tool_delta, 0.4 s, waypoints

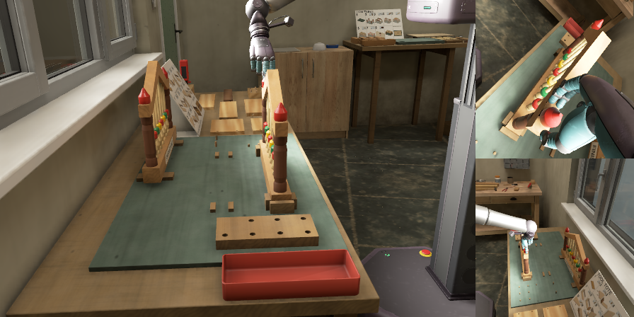R 87 244 1353, -2 99 10, 11 10 -99, 44, tips 15 17 124, 24 76 125, 6 77 125, -10 41 66, -21 39 59. Base. Camera 510, -1 35 94, 100 3 0

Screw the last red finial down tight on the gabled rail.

R501500500500488381499t500500500i500500500m500500500r500499500l500500501 B500500500
